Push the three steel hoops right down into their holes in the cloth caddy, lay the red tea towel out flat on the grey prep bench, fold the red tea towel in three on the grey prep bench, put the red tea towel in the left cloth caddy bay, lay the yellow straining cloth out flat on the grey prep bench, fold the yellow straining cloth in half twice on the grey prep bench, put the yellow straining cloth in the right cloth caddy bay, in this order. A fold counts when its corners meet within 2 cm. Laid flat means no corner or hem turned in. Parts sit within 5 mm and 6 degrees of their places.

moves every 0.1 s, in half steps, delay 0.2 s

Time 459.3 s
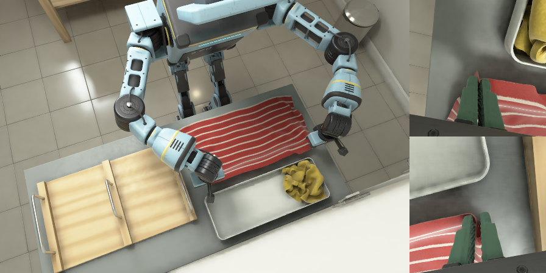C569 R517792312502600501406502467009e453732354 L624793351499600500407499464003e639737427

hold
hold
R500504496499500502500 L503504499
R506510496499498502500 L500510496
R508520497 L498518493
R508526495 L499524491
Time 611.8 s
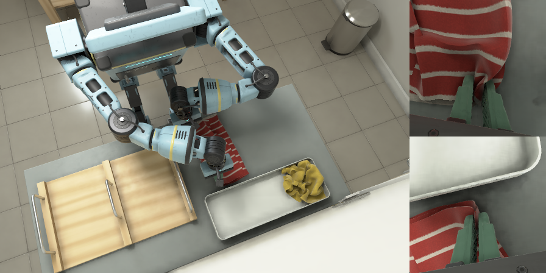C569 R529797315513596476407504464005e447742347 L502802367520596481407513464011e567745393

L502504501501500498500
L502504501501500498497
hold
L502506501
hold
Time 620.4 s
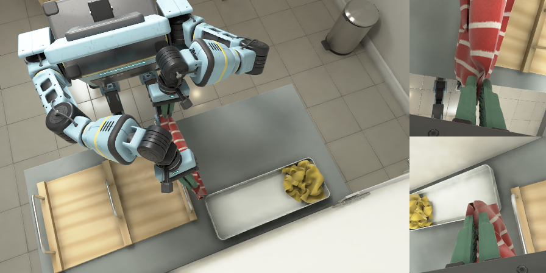C569 R505730295544584470412534466005e414713337 L482730352488596476409480465006e550712398

hold
hold
R500500500 L500500500
hold
hold
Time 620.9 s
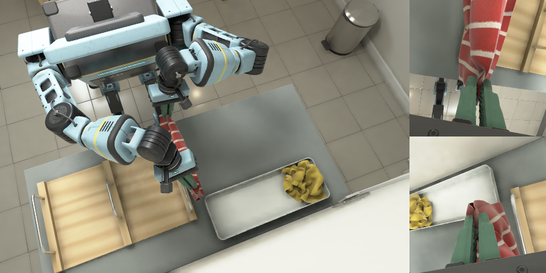C569 R505730295544584470412534466005e414713337 L482730352488596476409480465006e550712398

hold
hold
hold
hold
hold
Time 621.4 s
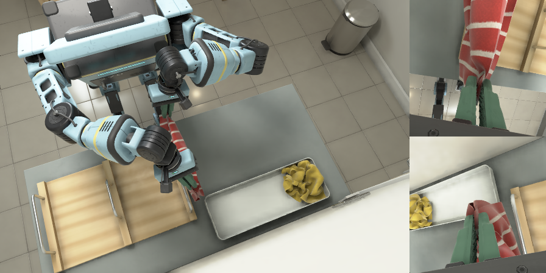C569 R505730295544584470412534466005e414713337 L482730352488596476409480465006e550712398

hold
hold
hold
hold
hold
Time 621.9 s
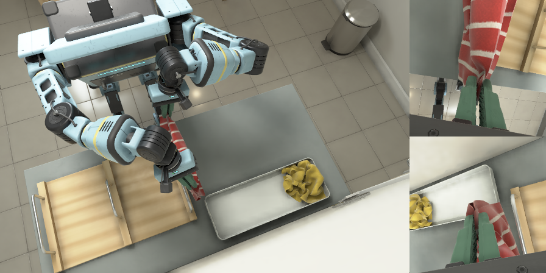C569 R505730295544584470412534466005e414713337 L482730352488596476409480465006e550712398

hold
R493498495499500502500 L491500496501500498500
R485498488500500506500 L480500490500500496500
R477498483499500508500 L473498486500500494500e475474486
R473498481498500510500 L471498485501500492500e469462491
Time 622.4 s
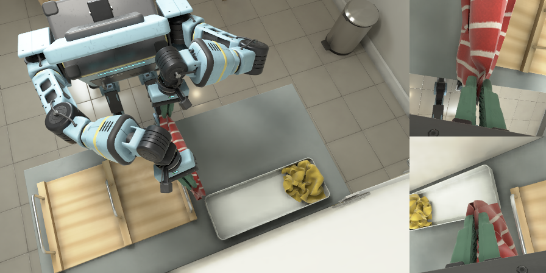C569 R505730295544584470412534466005e414713337 L482730352488596476409480465006e549712397

R468498477497498514500 L468498482502500490500
R468504477497498518500 L467500479502500488500
R469508475500500517500 L467506479500500489500
R468518477503500514500 L469514480499500491500
R471524481504498512500 L471522481498500493500
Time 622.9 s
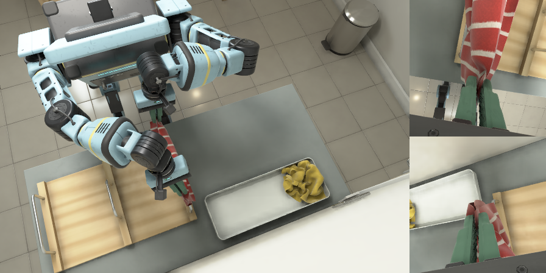C569 R497730290534589469409522465005e414711338 L474730347497597477407489465006e540705392

R474532484505498510500 L474532484498500493500
R485540490505498508500 L482540491498500495500
R492548493505500508500 L489546496500500496500e495510490
R499556497507500509500 L494554500
R501558498505500508500 L499560502501500496500
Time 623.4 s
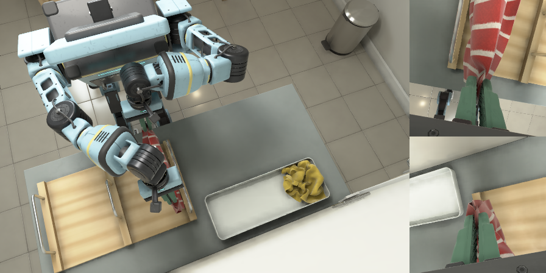C569 R490736285525593473408515464005e415713337 L467736343504597476407495464006e533705386

R501560498506498507500 L501562503
R500554496506498507500 L499558502503500499500
R499550497506500507500 L497552501503500497500
R500542500506500507500 L499544502
R501532498 L499534502501500498504
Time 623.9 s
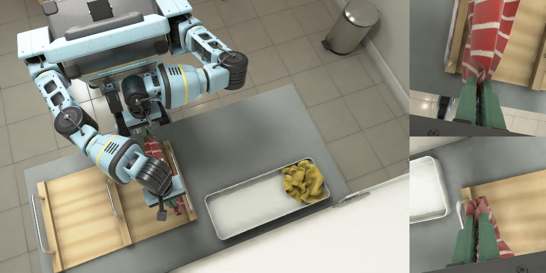C569 R489752284518596480407509464005e418720337 L466753342507597477407498464006e533711383

R503524499501500503500 L500524500
R503512499 L498512499
hold
hold
hold
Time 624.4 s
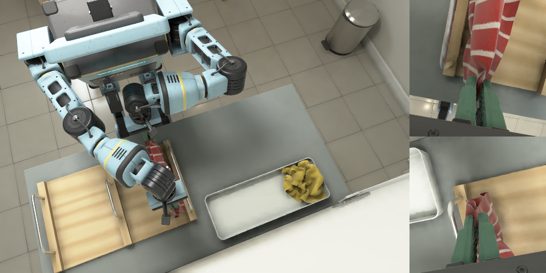C569 R490761284514598484407507464005e422724339 L466761342509597477407500464006e533715381

hold
hold
hold
hold
hold
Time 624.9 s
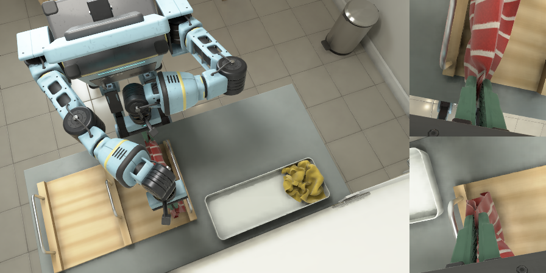C569 R490761284514598483407507464005e422724339 L466761342509597477407500464006e533715381

hold
hold
hold
hold
hold
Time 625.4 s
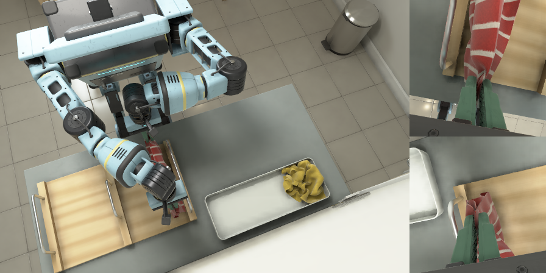C569 R490761285514598483407507464005e422724339 L466761342509597477407500464006e533715381

hold
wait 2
R500508500 L501508503499500504500
R500516500499500497500 L501516503496500509500e518510509
R499520497 L500518500497500514500
R495520496501500498500 L494518498497500514500
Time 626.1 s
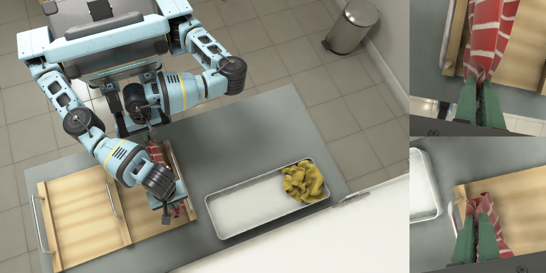C569 R489761285514598483407507464005e421724338 L466762342508597477407499464006e534716382

R489518494501498498500 L489518496496500509500
R482516491 L483518494
R475516488500496500500 L476518491
R471518487502496501500 L472518489
R469522486502496501500 L470522489
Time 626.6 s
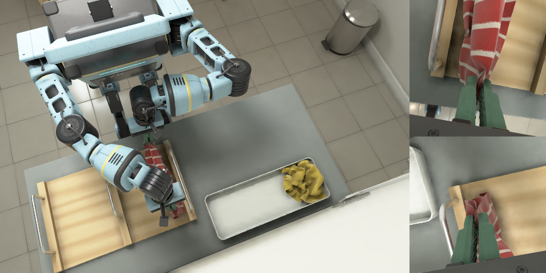C569 R487767284515597484407509463005e415728333 L464767341499596474407489464006e537720382

R466528487 L466526487
R463534486499496502500 L463532486
R461536485501496503500 L461538485
R463542484502496501500 L460546487e465518478
R467548485502496501500 L464548488
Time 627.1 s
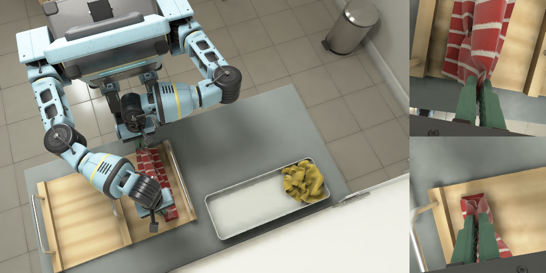C569 R479774280515598485409508460005e405732327 L456773338499596474407490464006e529723377

R469550486 L466550489
R470550489499496502500 L469550491
R476548491499496504500 L473548492501500496500
R479546492500496506500 L477546493503500493500
R481540493499496508500 L481544493503500493500
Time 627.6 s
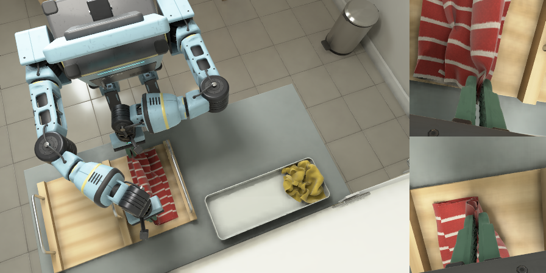C569 R470785277514598487410507458005e396739324 L447785335499596474407490464006e520729371

R484534492498496506500 L486540492503500493500
R489528494500494504500 L489532496e478508492
R493522497501494503500 L492524499
R496516499501496503500 L494516500
R497514497 L497510501
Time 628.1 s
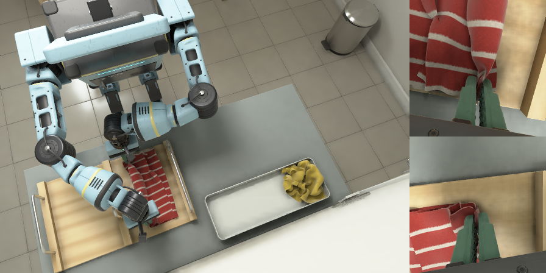C569 R465796275509599487411502454005e395744323 L442796333505597476407496464006e512734368

R499514497 L499508502
hold
hold
R500502496 L501500498505500498500
R500494494 L501492496507500494500
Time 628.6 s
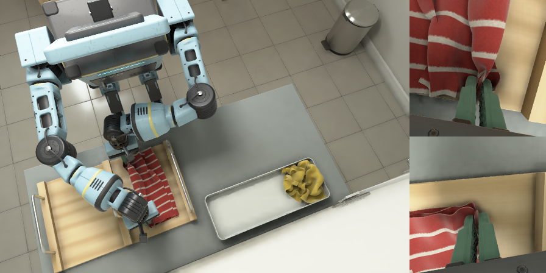C569 R464798275508599488413502451005e395745323 L441799333505597475407496464006e511735368

R501494492 L504494491505500493500
R502496490 L507498488502500494500
R502504494 L507506494502500494500
R503512499500500500515 L503512499501500496514
R499512497500500500507 L498510499501500496506
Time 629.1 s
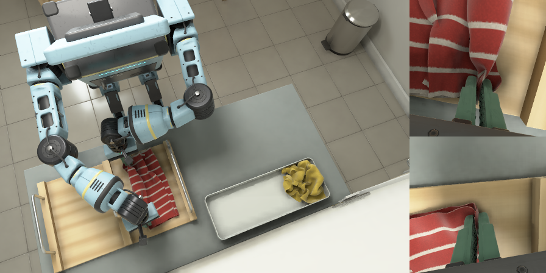C569 R464797273508599488413502452005e396744324 L442798331510597478407502464006e509734367

R495510496500500500510 L494506498501500496507
R493502497 L492506499
R491502496500500500512 L490506498500500500515
R491500496 L491504496
R491500496500500500508 L493504497500500500508
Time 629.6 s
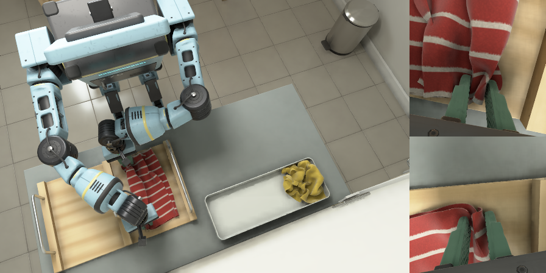C569 R463799273508599488413501452026e396745324 L441799330513597479407505464026e506734366

R491500495 L491504496
R491500495500500500508 L491502496499500502508
R491500496 L489502496
R493500497500500500504 L491502496500500500504
R494500498 L493502497
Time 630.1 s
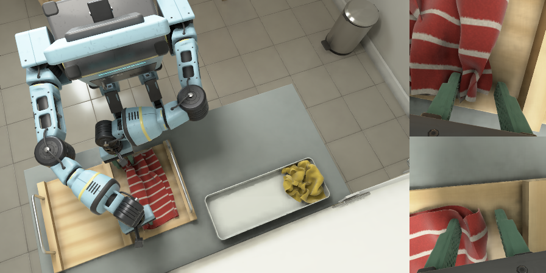C569 R460799272508599488413501452044e394745323 L438799330513597479407504464044e504735366

R494500498 L494502498
R496492499499500502500 L496494499499500502500
R500482500499500504500 L496484499499500504500
R504462501499500504500 L503468499498500506500
R506444502499500504500 L508452501496500509500e527472508
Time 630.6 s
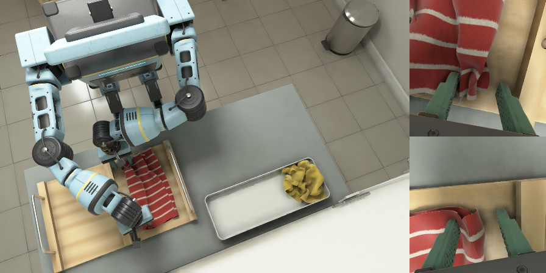C569 R459798271507599488413501452048e392745323 L437798329512597479407504464048e502735366

R516418508496504500500 L511432500494500517500
R522408515494506498500 L511426500492500521500
R515442512496506499500 L508452501494500515500
R505480504498502499500 L502482501
L498500499
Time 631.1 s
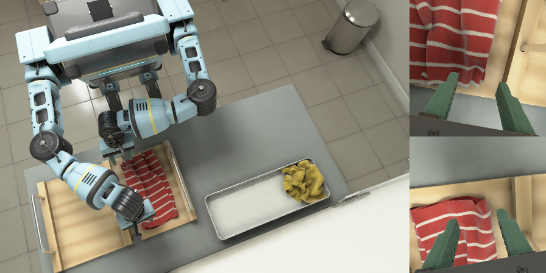C569 R463779273506599484411498454048e395735323 L439783329500597474407490465048e511729368

R499500497
hold
hold
R502500501
L502502501
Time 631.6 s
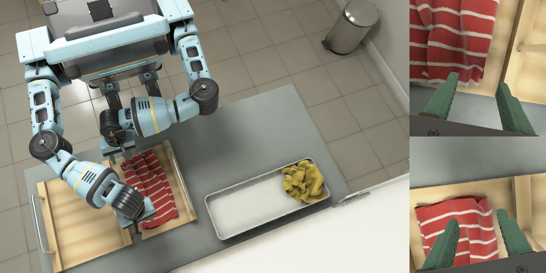C569 R463779273506598484411498454048e395734324 L439782329499596474407489465048e512728369

hold
hold
hold
R497490503499502497500 L504498500501500498500
R494480504499504497500 L512498502500500496497
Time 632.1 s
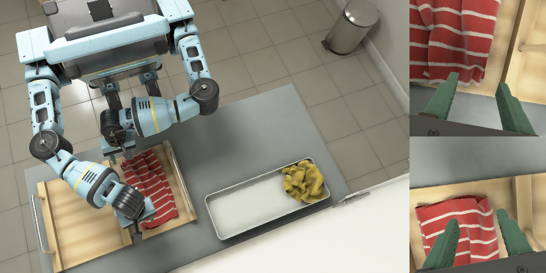C569 R463779273506598484411498455048e395734324 L439782329499596474407489465048e513728369

R492474505500504496500 L516496504498500495507
R490472509500506496500 L520496503498500493500
R488468510498508493500 L524494505499500491500
R485462511497508490500 L526494505497500490495
R481458512497508490500 L526496505497498490500
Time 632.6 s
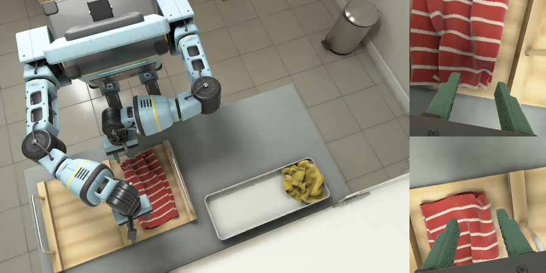C569 R461772275509598482409501459048e391732323 L443781330503596473407493465045e514727369

R476458512499508491500 L528500504498498489494
R465460514 L530504505498500489500e511486506
R454460519499502497500 L530506505497500490497
R447460521 L528506504497500492500
R444462519 L528508504497500492500
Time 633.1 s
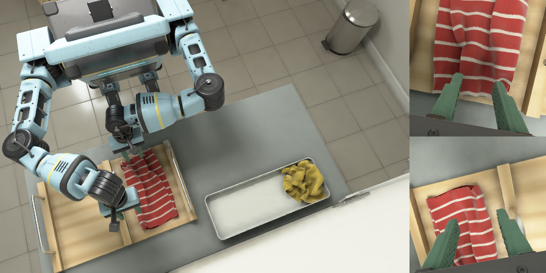C569 R454761279515597480407507464048e379728321 L451781331513595470407501464035e517724371

R449470517 L526510505497500492500
R458474514 L520510503498500493500
R467478513 L516508502
R473482509 L513504500499500497503
R485490505 L506502500
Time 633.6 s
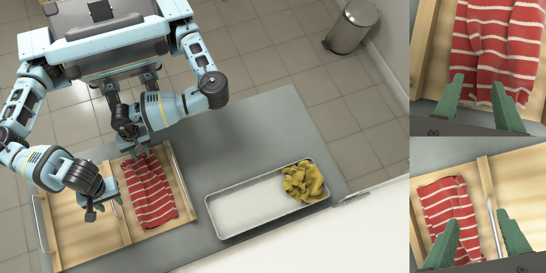C569 R441752283516597479407507464048e365725322 L457784333519593468407507464035e520723372

R495498502 L500500500500500500497
hold
L500500500
hold
hold
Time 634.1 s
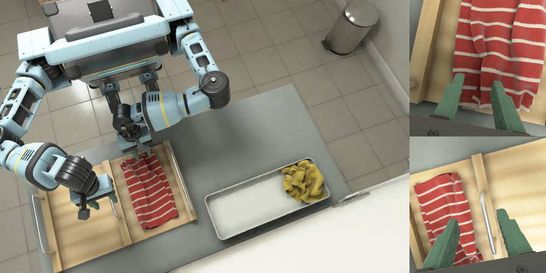C569 R438751285515597479407507464048e362725322 L459784333519593467407507464034e521724373

hold
hold
R499500497
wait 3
L488516508497500497500
L478534518494500493503
L480548518492502493500
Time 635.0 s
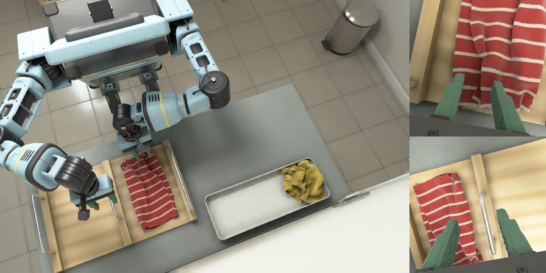C569 R438751284515597479407507464048e362725322 L459784333520592467407507464034e521724373

L491550514494502493497e480516490
L497542507
L499530504498500499500
L502522501
L501512498500500500494
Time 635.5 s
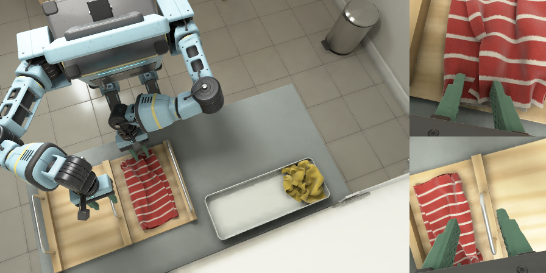C569 R438751284515597479407507464048e362724322 L455796336524590463407510465033e516728370

L496506499
L494502498500500500494
L491500496499500502500
L489500496499500504494
L491500496499500504500
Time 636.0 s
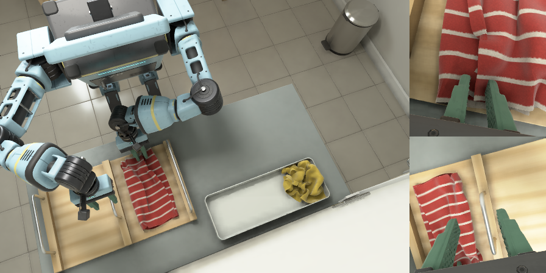C569 R437751284515597479407507464048e362724322 L454798336524589462407510464021e515730369

L493500497499500504495
L493500497499500504500
L493500497499500504497
hold
L498500499499500502497
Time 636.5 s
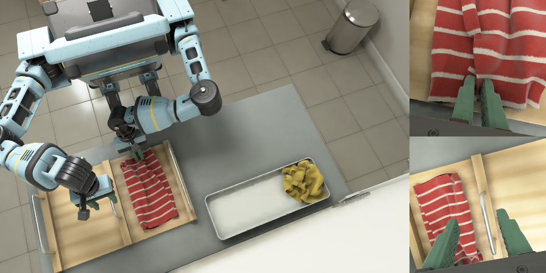C569 R437751284515597479407507464048e362724322 L452798335521590461407507464010e514731369

L504494501500500500500
L509488505501500496500
L517486511502500494500
L524490516501500496500
L529496519501500496504e522488508
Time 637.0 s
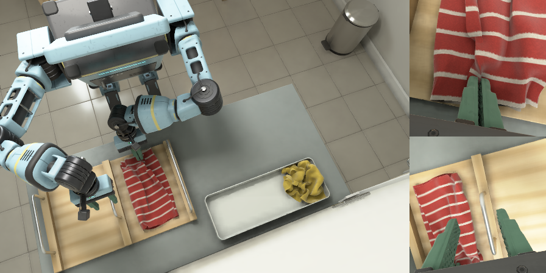C569 R438751284515597479407507464048e362724322 L452797335521590461407507464002e515730369

L527502519501500496500
L522508515501500496500
L515508510
L508508507
hold
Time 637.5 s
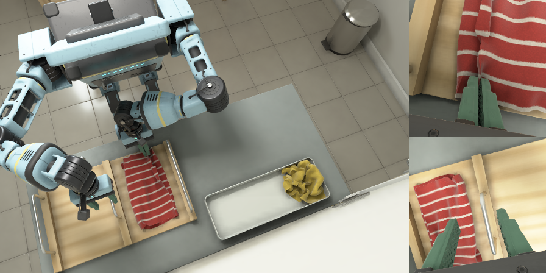C569 R438750284516597479407507464048e362725322 L459796340524589462407510464002e520728371

hold
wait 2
L504504501499500502500
L507506503499500504514
L511506504499500504507
L511504504499500504516
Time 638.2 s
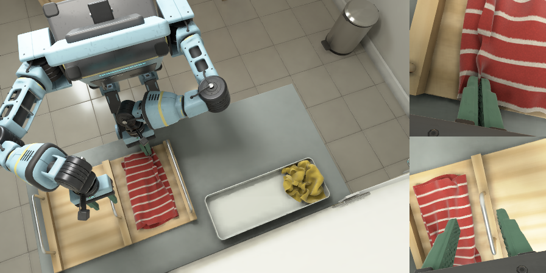C569 R437751284515597479407507464048e362725322 L461798341524589462407509464002e521729371

L509502504
L509502504499500502520
L509500504
L512498502500500500504
L508490501501500496500
